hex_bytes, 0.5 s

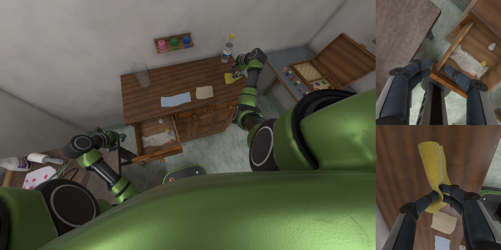R 335 673 711, -5 99 17, 41 17 -90, 0, tips 0 -6 145, 12 11 146, -12 11 146. L -385 678 196, -13 99 12, 70 0 72, 25, tips 0 22 145, 12 -21 147, -12 -21 147. Base. Camera 931, 0 91 41, 100 0 0

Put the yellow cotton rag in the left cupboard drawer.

4B18B57878147F8631FFF80080080080080080080080080056E9BA88F8787EF98BE728007A97FF80086580080086C806800800800
